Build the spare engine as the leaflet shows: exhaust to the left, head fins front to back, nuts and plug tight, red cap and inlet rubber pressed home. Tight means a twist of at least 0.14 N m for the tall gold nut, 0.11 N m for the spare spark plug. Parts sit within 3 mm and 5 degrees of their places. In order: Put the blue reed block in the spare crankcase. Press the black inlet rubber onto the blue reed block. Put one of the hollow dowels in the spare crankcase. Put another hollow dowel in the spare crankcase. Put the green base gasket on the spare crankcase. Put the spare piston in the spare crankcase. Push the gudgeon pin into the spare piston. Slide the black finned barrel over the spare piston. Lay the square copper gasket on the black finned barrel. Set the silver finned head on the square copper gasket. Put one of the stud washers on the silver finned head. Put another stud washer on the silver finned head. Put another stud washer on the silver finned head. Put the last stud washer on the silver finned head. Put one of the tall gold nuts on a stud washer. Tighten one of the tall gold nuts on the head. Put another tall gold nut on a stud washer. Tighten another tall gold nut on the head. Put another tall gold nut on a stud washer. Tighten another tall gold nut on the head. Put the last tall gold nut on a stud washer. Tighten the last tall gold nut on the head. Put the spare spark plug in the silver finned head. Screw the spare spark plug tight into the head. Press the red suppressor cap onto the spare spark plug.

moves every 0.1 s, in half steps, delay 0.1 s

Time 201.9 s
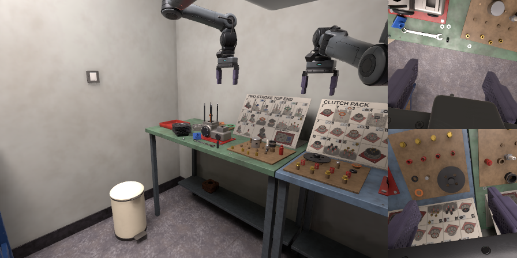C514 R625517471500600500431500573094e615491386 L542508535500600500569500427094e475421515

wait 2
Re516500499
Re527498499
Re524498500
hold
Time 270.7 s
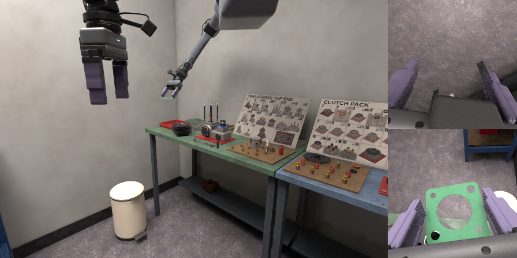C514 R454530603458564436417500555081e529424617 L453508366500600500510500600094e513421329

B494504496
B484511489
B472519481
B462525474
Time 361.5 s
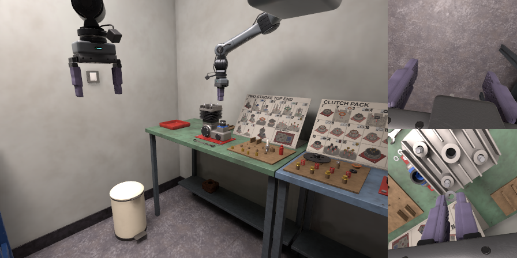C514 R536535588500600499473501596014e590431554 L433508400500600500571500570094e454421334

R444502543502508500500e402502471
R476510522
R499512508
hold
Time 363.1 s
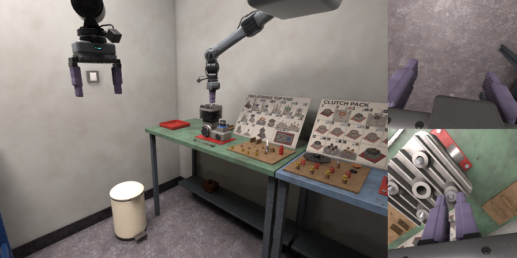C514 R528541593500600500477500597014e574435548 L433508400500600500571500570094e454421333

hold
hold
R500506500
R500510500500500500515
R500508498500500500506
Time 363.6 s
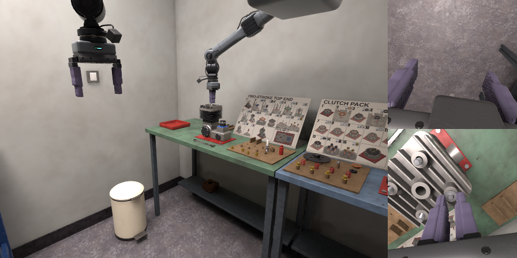C514 R528541593500600500477500597014e574436547 L433508400500600500571500570094e454421333

hold
hold
hold
hold
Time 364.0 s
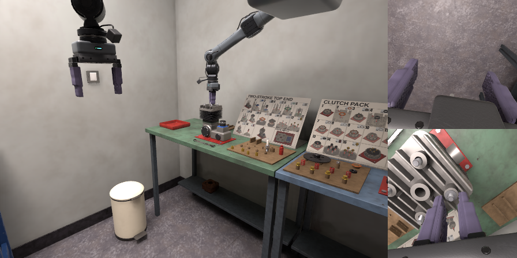C514 R528542593500600500477500597020e574436547 L433508400500600500571500570094e454421333

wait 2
R500482500
R501468494500504500500
R509472461500524500500e564486527
R518484422500544500500
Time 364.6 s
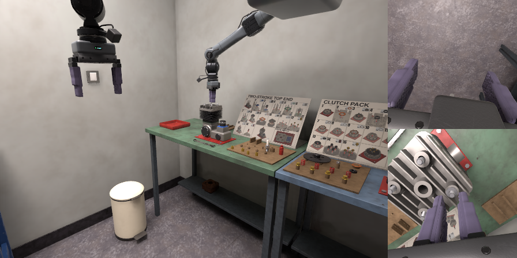C514 R528538592500600500481500598020e581433551 L432508400500600500571500570094e454421333

R523492403500556500500
R521502394500562500500
R521520394500560500500
R522538398498558500500
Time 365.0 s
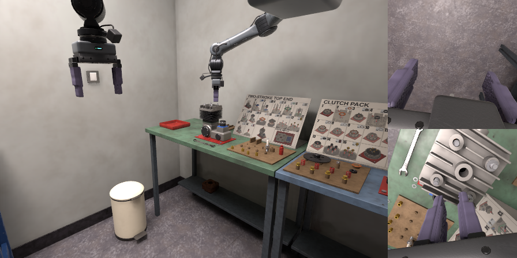C514 R533537570500600501524499597020e598436554 L433508400500600500571500570094e454421334

R519560412498552502500
R515580427500542502500
R513590435500536500500
R511592439498534500500
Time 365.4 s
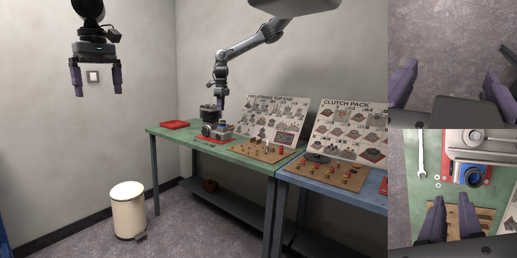C514 R538552551500600501557500582020e601447550 L433508400500600500571500570094e454421334

R510594445498532500500
R510598453500528500500
R508600467502518500500
R505600483502510500500
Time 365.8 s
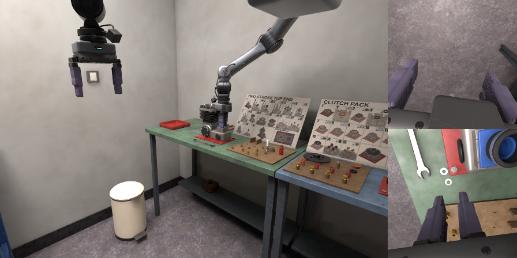C514 R540574540501600500575500567020e597460542 L433508400500600500571500570094e454421334

R501568494500504502500
R500528498
hold
R500500500
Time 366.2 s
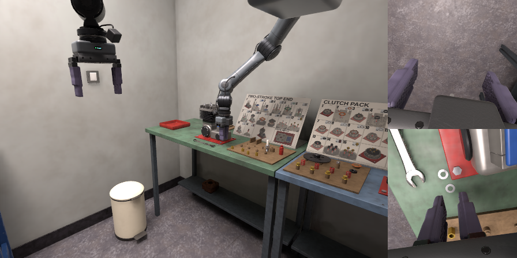C514 R540586539500600500577500564020e594465537 L433508400500600500571500570094e454421334

hold
hold
R501526494
R500550488
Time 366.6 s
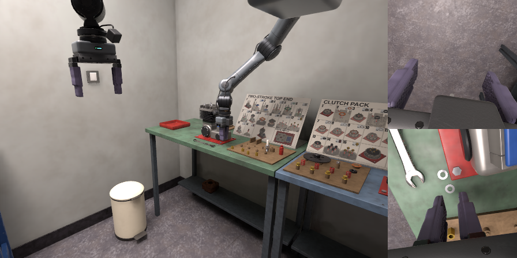C514 R540586539500600500576500564020e594466536 L433508400500600500571500570094e454421334

R502546488
R500528498
R502514502
R500504500
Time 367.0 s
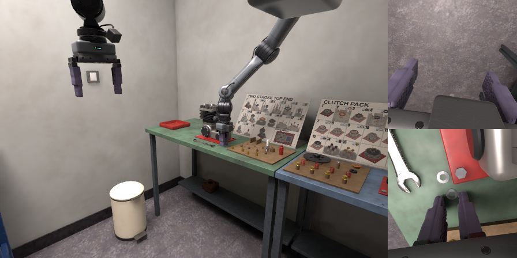C514 R540595537500600500576500564020e590470532 L433508400500600500571500570094e454421334

hold
R500500502502500500495
R500500500
hold
